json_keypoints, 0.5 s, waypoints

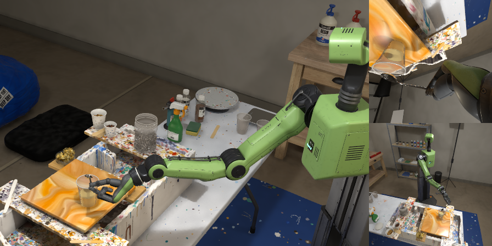R 816 -172 388, 95 -29 10, 23 44 -87, 0, tips 16 40 124, 17 51 125, 6 45 63, -10 43 55. Camera 940 1185 1473, -26 -82 -52, -96 25 8
{"arm": {"points": [702.1, -137.4, 375.5, 814.0, -176.5, 396.7, 818.6, -167.6, 379.4], "thumb": [15.6, 40.3, 124.1], "index": [16.8, 51.0, 125.2], "middle": [6.1, 45.0, 63.1], "ring": [-10.2, 43.5, 55.3]}}

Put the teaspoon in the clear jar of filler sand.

{"arm": {"points": [714.2, -130.3, 388.0, 816.4, -187.3, 416.6, 825.1, -174.9, 403.1], "thumb": [19.9, 72.3, 108.1], "index": [23.9, 18.6, 105.5], "middle": [6.0, 45.0, 63.0], "ring": [-10.2, 43.5, 55.2]}}
